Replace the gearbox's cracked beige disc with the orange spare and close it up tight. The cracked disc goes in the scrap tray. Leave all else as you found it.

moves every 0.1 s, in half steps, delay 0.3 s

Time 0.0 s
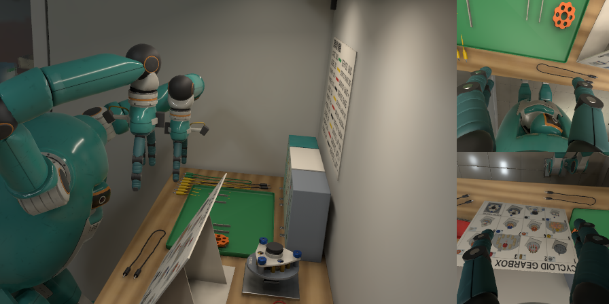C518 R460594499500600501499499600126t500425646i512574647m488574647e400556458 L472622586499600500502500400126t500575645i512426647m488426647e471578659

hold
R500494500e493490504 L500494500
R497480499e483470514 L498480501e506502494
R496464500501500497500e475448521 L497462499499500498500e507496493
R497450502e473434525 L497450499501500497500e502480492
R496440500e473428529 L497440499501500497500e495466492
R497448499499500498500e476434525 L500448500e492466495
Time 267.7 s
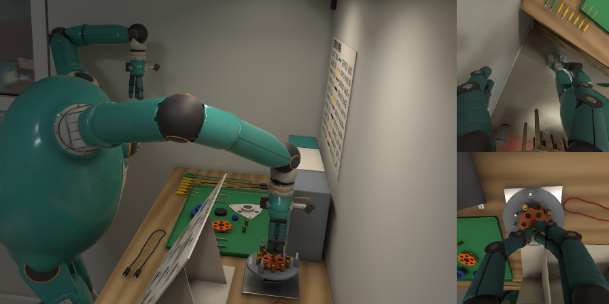C518 R538646519500600503491503401000t500492645i512509646m488509647e481557479 L422597693499600500534500406126t500575645i512426647m488426647e350551709

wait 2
R500514502
R500524502
R500526502
R500520502
R500514498
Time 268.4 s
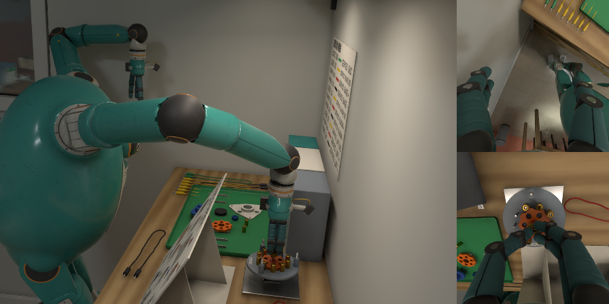C518 R538649519500600503491503401000t500492645i512509646m488509647e481558479 L422597693499600500534500406126t500575645i512426647m488426647e350551709

hold
hold
Rt500510495i500492497m500492496
Rt500503498i500498499m500498498
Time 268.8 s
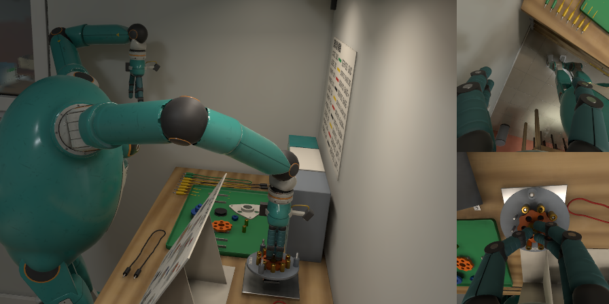C518 R538651520501600503491504401000t500491645i512509646m488508647e482559480 L422597693499600500534500406126t500575645i512426647m488426647e350551709

Rt500495500i500504500m500505500
Rt500492500i500507500m500507500
Rt500491501i500508501m500508501
Rt500492501i500505500m500505500
Rt500494501i500502500m500502500
Rt500498500
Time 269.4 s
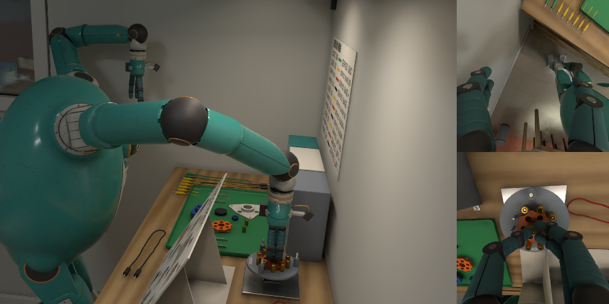C518 R538652519500600503490503401008t500488644i512513646m488513646e482559479 L422597693499600500534500406126t500575645i512426647m488426647e350551709

Rt500501500
hold
Rt500502500
R500498502
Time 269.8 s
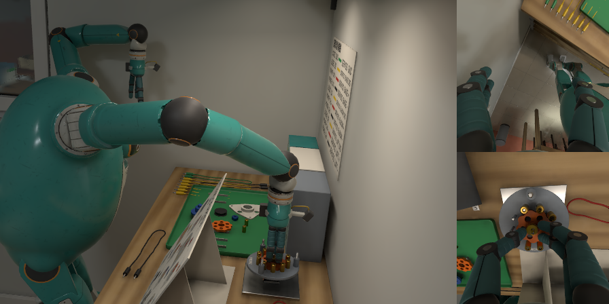C518 R538652519500600503491503401016t500482645i512516646m488516646e482559480 L422597693499600500534500406126t500575645i512426647m488426647e350551709

R500492500
R500482500
R498470500500502500500
R497458503
R494462516500512502500
R489476538500526502500
